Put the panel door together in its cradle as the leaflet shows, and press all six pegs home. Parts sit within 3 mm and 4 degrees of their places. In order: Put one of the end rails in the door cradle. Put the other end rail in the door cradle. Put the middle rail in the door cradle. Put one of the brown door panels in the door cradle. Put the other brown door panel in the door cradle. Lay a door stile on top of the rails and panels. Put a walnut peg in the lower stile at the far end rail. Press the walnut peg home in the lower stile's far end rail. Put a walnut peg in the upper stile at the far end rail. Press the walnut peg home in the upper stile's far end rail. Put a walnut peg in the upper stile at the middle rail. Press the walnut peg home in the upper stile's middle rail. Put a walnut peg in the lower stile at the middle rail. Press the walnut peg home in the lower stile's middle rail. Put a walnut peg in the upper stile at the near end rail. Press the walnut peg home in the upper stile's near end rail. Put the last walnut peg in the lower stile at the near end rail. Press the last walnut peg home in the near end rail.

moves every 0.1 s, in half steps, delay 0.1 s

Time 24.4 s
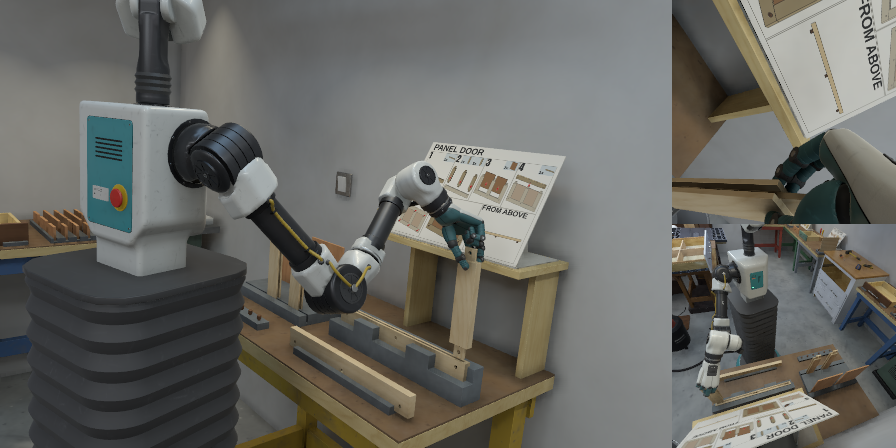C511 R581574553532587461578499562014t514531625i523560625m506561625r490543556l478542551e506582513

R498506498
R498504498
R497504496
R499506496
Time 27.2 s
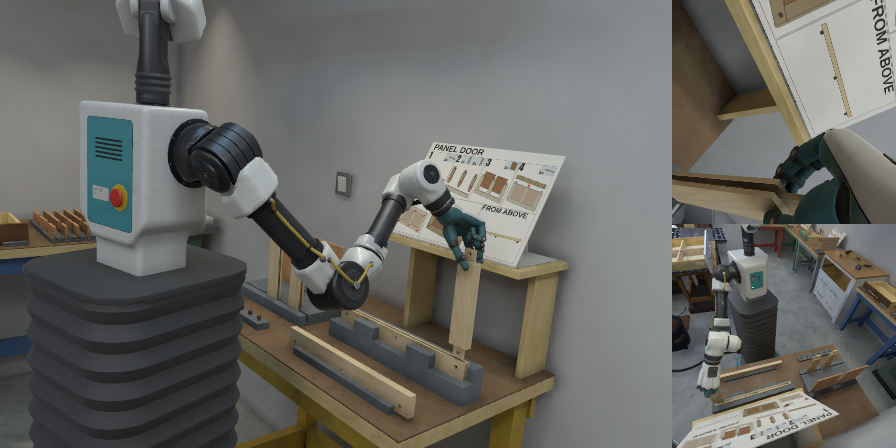C511 R581575553529586459576506565014t516531625i523561625m507560625r490543556l478542551e508581515

R498502498
R498504498
R498504498
R499506496
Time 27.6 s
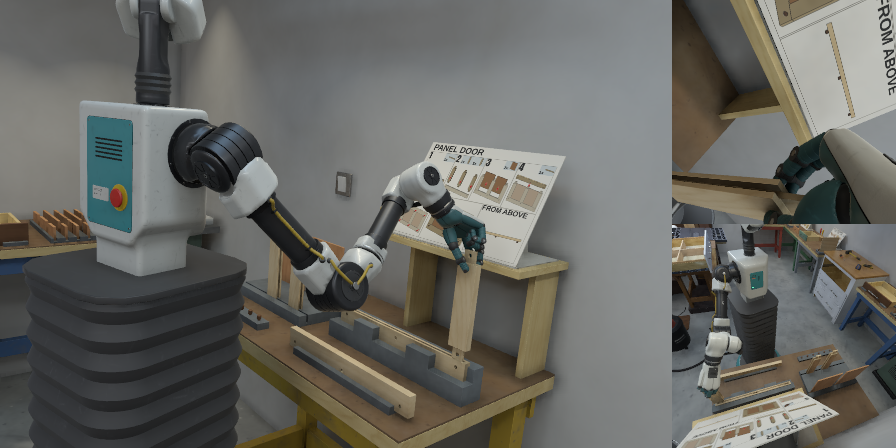C511 R582576553529586458576506565014t515531625i523561625m507560625r490543556l478542551e507581514

R498496500500500500500
R496496503
hold
R496498501
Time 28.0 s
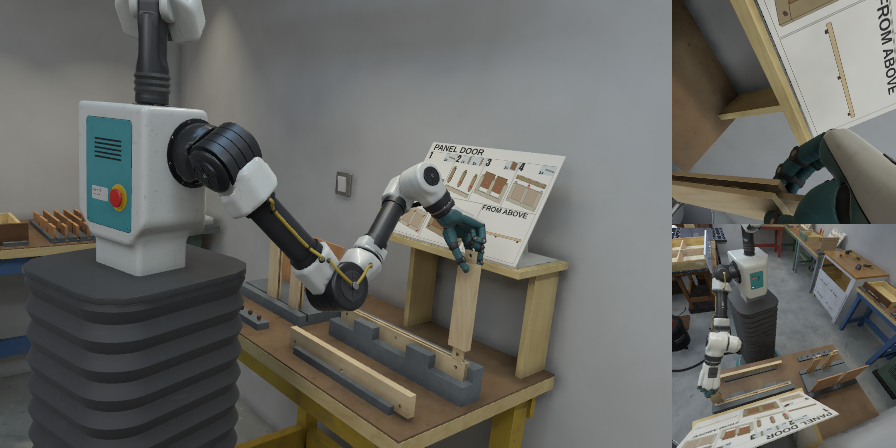C511 R582576553529586459576506565014t515531625i523561625m507560625r490543556l478542551e507581514

hold
hold
R494494501
R494492501
R496490501502504498500
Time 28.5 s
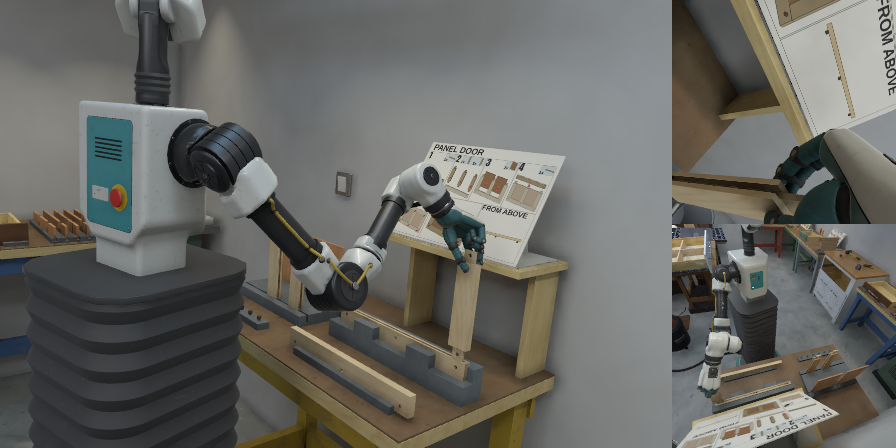C511 R581576554529586458576506565014t515531625i523561625m507560625r490543556l478542551e507581514

R496488499502506498500
R496490499502504498500
hold
R496496501
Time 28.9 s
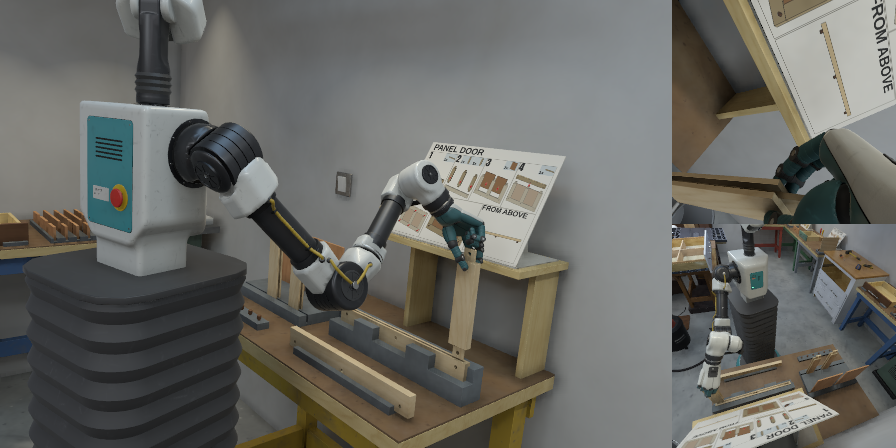C511 R581575554529586458577504563014t515531625i523561625m507560625r490543556l478542551e507581515

hold
hold
R498496500
R500496500
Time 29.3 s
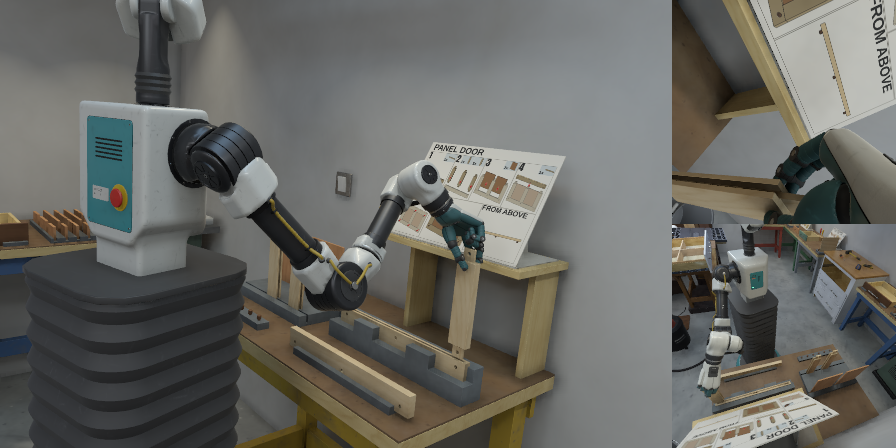C511 R581575554529586459577504563014t515531625i523561625m507560625r490543556l478542551e507581515

R502498498500500502500
R500500498
R498504500
R496504501
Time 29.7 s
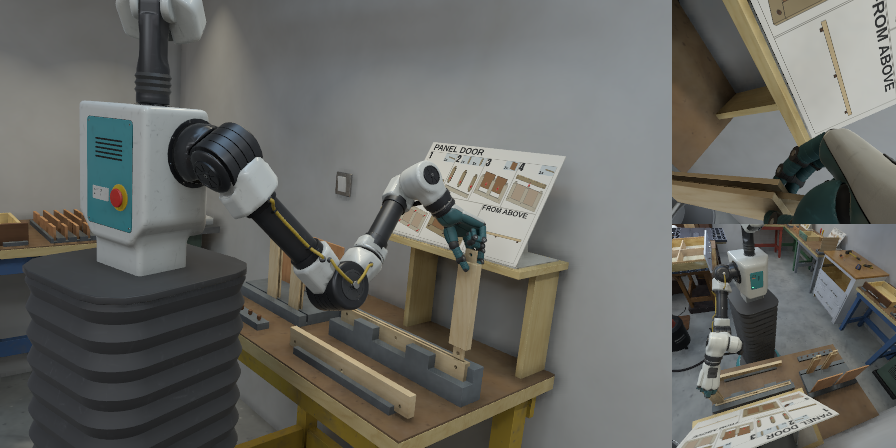C511 R582575554528587459577505563014t515531625i523561625m507560625r490543556l478542551e507581515

R496504499t502514496i500496499
R496502499
R499500496
R501500496
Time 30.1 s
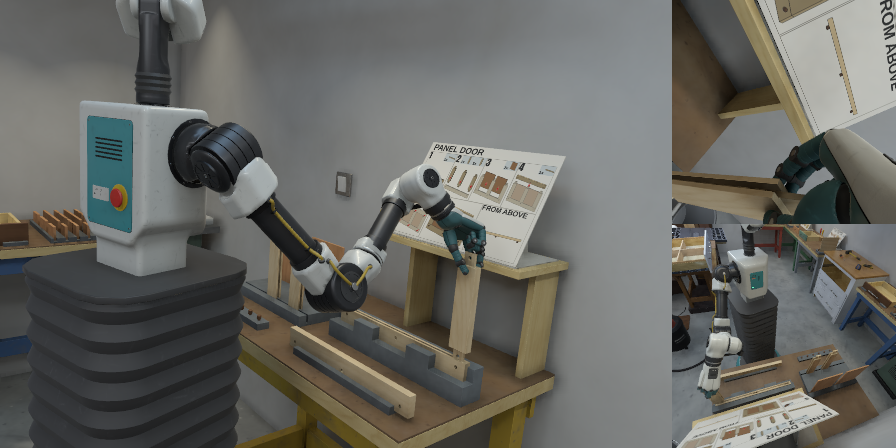C511 R582577554528586459577505563014t516531625i524561625m507560625r490543556l478542551e507582514

R499500496
R498502498
R498502500
R498502500
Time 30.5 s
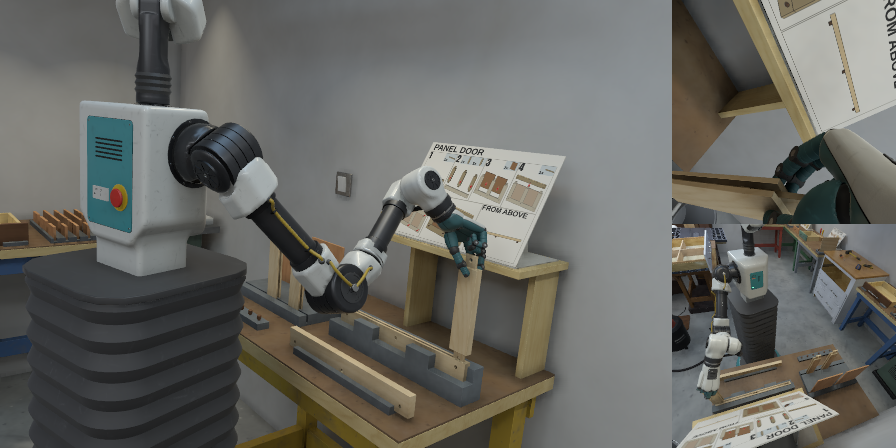C511 R582578553528587459577505563014t516531625i524561625m507560625r490543556l478542551e507582513

R496504501
R496508501
R496510501
R496508499
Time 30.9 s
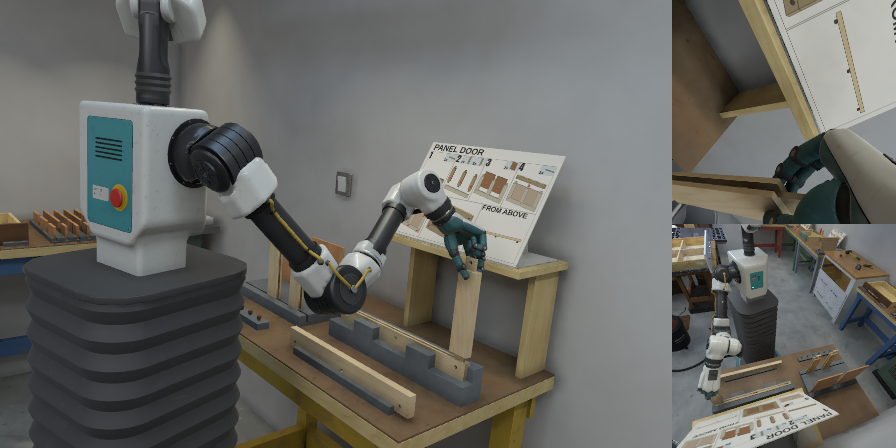C511 R582580553528587459577505563014t516531625i524561625m507560625r490543556l478542551e506583512

R496506499
R498506500
R498508500
R496508501
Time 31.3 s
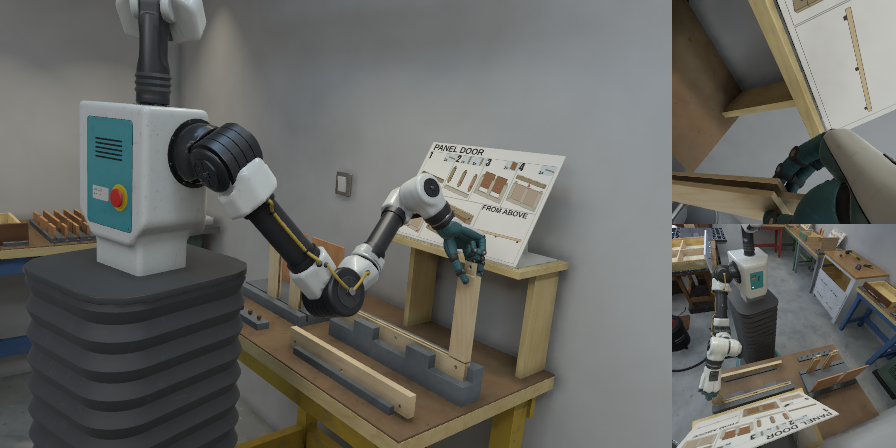C511 R582582553528587459577505563014t516531625i524561625m507560625r490543556l478542551e505583512

R494506501
hold
R498496500
hold
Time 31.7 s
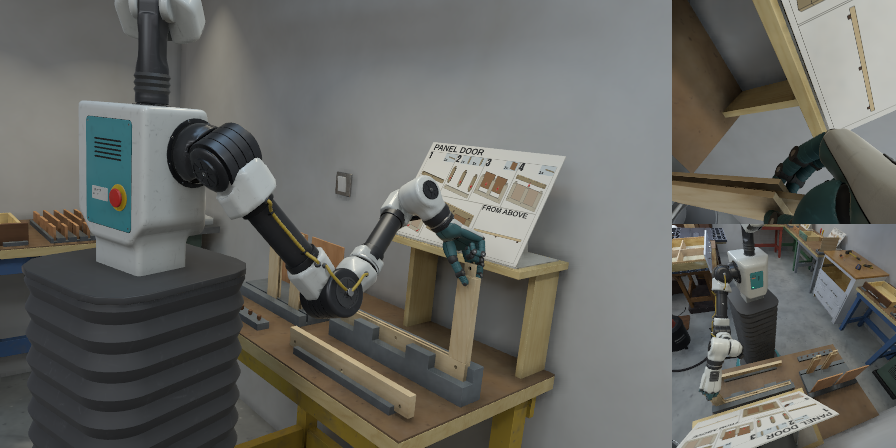C511 R582583553529586459577504563014t515531625i524561625m507560625r490543556l478542551e505584511

hold
hold
hold
hold
R496496501t501509498i499497499m499496499
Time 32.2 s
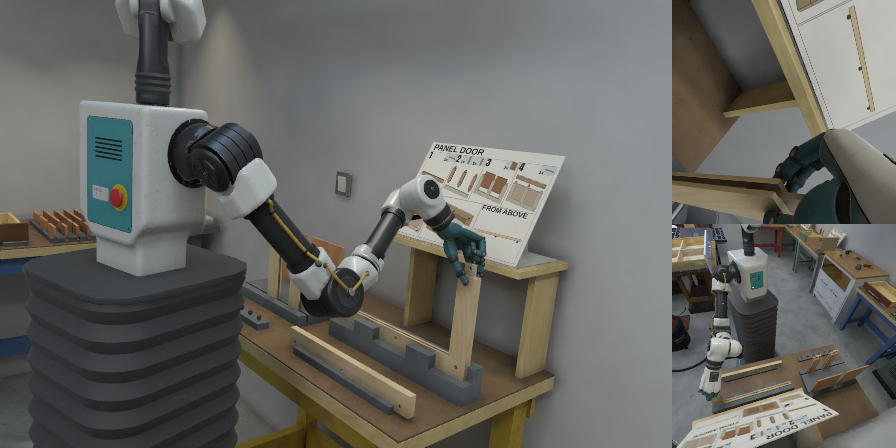C511 R582583553528586459577505563014t516531625i524561625m507560625r490543556l478542551e505584512

R496494501t500501500i500499500m500499500
R496492503t500498500i500502500m500502500
Rt500496500i500504500m501504500
R496492503t500492500i500508500m500508500r500499501l500499501
R494490503t500489499i500510500m500511500r500499502l501498505
